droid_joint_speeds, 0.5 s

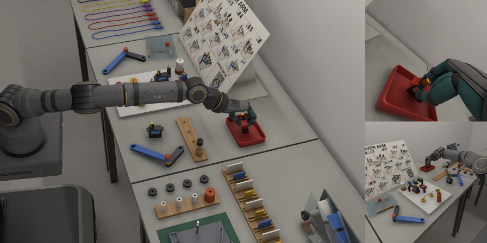R joints 28 65 51 40 -59 32 17, 762 -117 47, 33 -4 -94, 94 -13 33, 14, tips 12 25 104, 18 51 106, 2 51 106. Torso joints 348. Camera 353 -1159 1134, 14 69 -71, 99 -16 4

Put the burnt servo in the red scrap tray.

[0.01, 0.01, -0.03, 0.04, -0.01, -0.05, 0.04, 1.00, 0.000, 0.000, 0.000, 0.000, -0.002, -0.001, 0.000, 0.000, 0.000, 0.000]
